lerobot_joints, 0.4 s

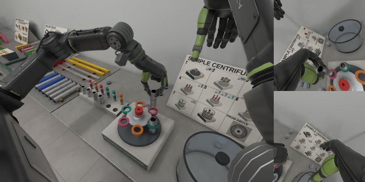R joints 131 34 -84 71 -89 99 -144, 520 -213 421, 0 0 -100, 100 0 0, 96, tips 15 -12 123, 21 106 124, 4 106 125, -13 107 122, -28 104 102. L joints 113 14 -86 85 97 -64 22, 483 -94 244, 2 -3 -100, -60 80 -3, 17, tips 15 -29 124, 24 -62 125, 6 -60 125, -10 -42 56, -22 -42 51. Torso joints 331. Base. Camera 164 -307 550, 57 54 -62, 67 -74 -3
{"right_j1.pos": 131.2, "right_j2.pos": 34.3, "right_j3.pos": -84.4, "right_j4.pos": 70.5, "right_j5.pos": -89.4, "right_j6.pos": 98.7, "right_j7.pos": -143.7, "right_grip.pos": 100, "right_thumb_x.pos": 15.0, "right_thumb_y.pos": -12.0, "right_thumb_z.pos": 123.1, "right_index_x.pos": 21.1, "right_index_y.pos": 105.6, "right_index_z.pos": 124.2, "right_middle_x.pos": 3.9, "right_middle_y.pos": 106.2, "right_middle_z.pos": 125.3, "right_ring_x.pos": -12.5, "right_ring_y.pos": 106.7, "right_ring_z.pos": 121.6, "right_little_x.pos": -28.2, "right_little_y.pos": 104.4, "right_little_z.pos": 102.2, "left_j1.pos": 112.6, "left_j2.pos": 13.9, "left_j3.pos": -86.3, "left_j4.pos": 85.0, "left_j5.pos": 97.1, "left_j6.pos": -64.2, "left_j7.pos": 22.5, "left_grip.pos": 18, "left_thumb_x.pos": 14.9, "left_thumb_y.pos": -29.0, "left_thumb_z.pos": 124.2, "left_index_x.pos": 23.5, "left_index_y.pos": -61.8, "left_index_z.pos": 125.2, "left_middle_x.pos": 6.3, "left_middle_y.pos": -60.1, "left_middle_z.pos": 125.0, "left_ring_x.pos": -10.0, "left_ring_y.pos": -41.9, "left_ring_z.pos": 56.2, "left_little_x.pos": -21.7, "left_little_y.pos": -42.0, "left_little_z.pos": 50.7, "t1.pos": 331.2, "forward.pos": 0.0, "left.pos": 0.0, "turn_left.pos": 0.0}

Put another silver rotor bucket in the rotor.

{"right_j1.pos": 131.3, "right_j2.pos": 34.2, "right_j3.pos": -84.3, "right_j4.pos": 70.2, "right_j5.pos": -89.4, "right_j6.pos": 98.8, "right_j7.pos": -143.9, "right_grip.pos": 100, "right_thumb_x.pos": 14.9, "right_thumb_y.pos": -11.9, "right_thumb_z.pos": 123.1, "right_index_x.pos": 21.1, "right_index_y.pos": 105.6, "right_index_z.pos": 124.2, "right_middle_x.pos": 3.9, "right_middle_y.pos": 106.2, "right_middle_z.pos": 125.3, "right_ring_x.pos": -12.6, "right_ring_y.pos": 106.7, "right_ring_z.pos": 121.6, "right_little_x.pos": -28.2, "right_little_y.pos": 104.3, "right_little_z.pos": 102.2, "left_j1.pos": 111.7, "left_j2.pos": 14.2, "left_j3.pos": -89.1, "left_j4.pos": 86.9, "left_j5.pos": 95.5, "left_j6.pos": -60.6, "left_j7.pos": 24.0, "left_grip.pos": 2, "left_thumb_x.pos": 16.9, "left_thumb_y.pos": -48.9, "left_thumb_z.pos": 118.1, "left_index_x.pos": 22.2, "left_index_y.pos": -52.3, "left_index_z.pos": 122.0, "left_middle_x.pos": 5.9, "left_middle_y.pos": -51.4, "left_middle_z.pos": 120.9, "left_ring_x.pos": -10.1, "left_ring_y.pos": -42.1, "left_ring_z.pos": 56.1, "left_little_x.pos": -21.1, "left_little_y.pos": -41.5, "left_little_z.pos": 51.0, "t1.pos": 329.8, "forward.pos": -0.1, "left.pos": 0.0, "turn_left.pos": 0.0}
